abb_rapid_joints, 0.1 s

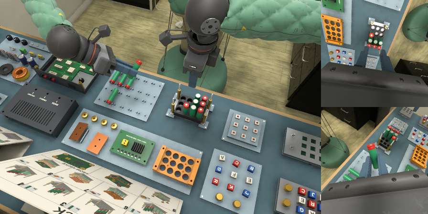R joints 99 43 -94 100 -36 66 -94, 735 -45 141, -34 72 -61, 72 61 33, 17. L joints 105 43 -87 106 104 -99 155, 732 154 192, 0 0 -100, -100 -1 0, 32. Torso joints 459. Base. Camera 1134 222 698, -47 -21 -86, -38 93 -1
T_ROB_R: MoveAbsJ [98.7,43.4,-94.0,99.5,-35.7,66.2,-94.2], vmax, fine, tool0;
T_ROB_R: g_MoveTo 16.8;
T_ROB_L: MoveAbsJ [105.5,42.8,-87.3,105.9,104.2,-99.1,154.9], vmax, fine, tool0;
T_ROB_L: g_MoveTo 31.8;
Set_torso [458.9];
Set_base [0.0,0.0,0.0];

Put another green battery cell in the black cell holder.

T_ROB_R: MoveAbsJ [95.7,43.3,-92.0,100.9,-31.6,59.6,-90.5], vmax, fine, tool0;
T_ROB_R: g_MoveTo 0.0;
T_ROB_L: MoveAbsJ [105.6,42.6,-87.1,106.1,104.4,-99.2,155.3], vmax, fine, tool0;
Set_base [-0.2,0.1,0.0];
